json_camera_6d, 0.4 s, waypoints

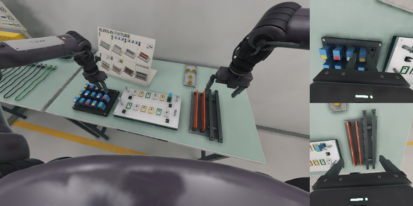R 302 -50 508, 0 54 84, 97 20 -12, 110. L -329 -98 688, 0 55 84, 97 19 -13, 31. Base. Camera 603, 0 -54 -84
{"right": {"position": [0.302, -0.050, 0.508], "rotation": [0.235, -0.818, 0.525, 0.972, 0.199, -0.124], "gripper": 0.110}, "left": {"position": [-0.329, -0.098, 0.688], "rotation": [0.230, -0.816, 0.530, 0.973, 0.191, -0.128], "gripper": 0.031}, "base": [0.000, 0.000, 0.000]}

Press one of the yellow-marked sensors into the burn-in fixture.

{"right": {"position": [0.302, -0.049, 0.508], "rotation": [0.229, -0.819, 0.526, 0.973, 0.195, -0.121], "gripper": 0.110}, "left": {"position": [-0.328, -0.087, 0.705], "rotation": [0.236, -0.815, 0.528, 0.972, 0.195, -0.134], "gripper": 0.031}, "base": [0.000, 0.000, 0.000]}
